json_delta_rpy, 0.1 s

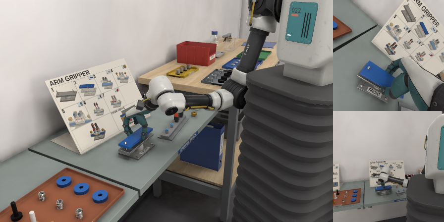R 442 -354 68, 0 -1 -100, 50 -87 0, 42, tips 15 18 124, 24 75 125, 6 75 125, -10 43 56, -22 42 51. Base. Camera 829 535 591, -46 -79 -41, -86 51 -1

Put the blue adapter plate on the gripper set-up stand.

{"arm": {"position": {"x": 0.0, "y": 0.1, "z": -3.5}, "grip": 0.29}}
